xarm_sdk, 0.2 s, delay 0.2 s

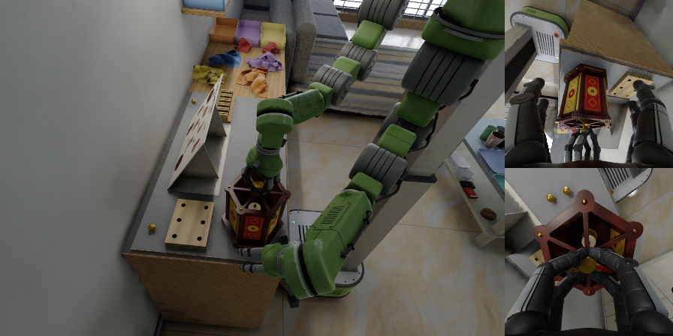R 419 243 1032, 3 -3 -100, -84 55 -4, 0, tips 19 -5 143, 18 5 144, -18 3 144, -18 -7 145. L 383 436 1005, 11 -48 -87, 97 23 0, 126, tips 18 74 147, 18 -74 147, -18 -74 147, -18 74 147. Base. Camera 475 736 1645, -4 -68 -74, -100 -3 8
right.set_servo_cartesian([419.0, 242.6, 1031.5, -177.6, -0.3, -123.3])
right.set_gripper_position(0)
right.move_thumb(19.2, -4.9, 143.4)
right.move_index(18.4, 5.2, 144.3)
right.move_middle(-18.4, 3.0, 143.5)
right.move_ring(-18.4, -7.2, 144.8)
left.set_servo_cartesian([382.8, 435.9, 1005.3, -179.8, 29.8, 103.5])
left.set_gripper_position(850)
left.move_thumb(18.4, 74.1, 146.9)
left.move_index(18.4, -74.3, 146.8)
left.move_middle(-18.4, -74.3, 146.9)
left.move_ring(-18.4, 74.1, 146.7)
base.move(0.0, 0.0, 0.0)

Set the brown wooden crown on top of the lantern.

right.set_servo_cartesian([418.9, 242.8, 1025.5, -177.6, -0.3, -123.3])
right.move_thumb(18.5, 9.7, 134.6)
right.move_index(18.4, -20.3, 127.9)
right.move_middle(-18.4, -21.0, 128.3)
right.move_ring(-18.4, 21.0, 127.9)
left.set_servo_cartesian([382.8, 436.0, 1005.3, -179.8, 29.8, 103.5])
left.move_thumb(18.4, 74.0, 146.9)
left.move_index(18.4, -74.2, 146.9)
left.move_middle(-18.4, -74.2, 147.0)
left.move_ring(-18.4, 73.7, 146.9)
base.move(0.1, -0.1, 0.0)
